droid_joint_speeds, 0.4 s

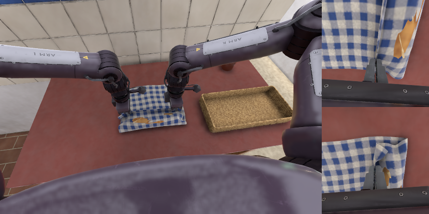R joints 106 28 -120 109 -65 6 78, 431 -108 58, 0 0 -100, -100 -1 0, 2. L joints 106 28 -121 108 -64 7 78, 438 113 56, 0 0 -100, -100 -1 0, 2. Torso joints 738. Base. Camera 124 -8 593, 51 -6 -86, -13 -99 0

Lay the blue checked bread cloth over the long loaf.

[0.00, 0.00, 0.00, 0.01, 0.01, -0.03, 0.01, 0.67, 0.00, 0.00, 0.00, -0.01, 0.00, 0.00, -0.01, 0.68, 0.000, 0.000, 0.000, 0.000]
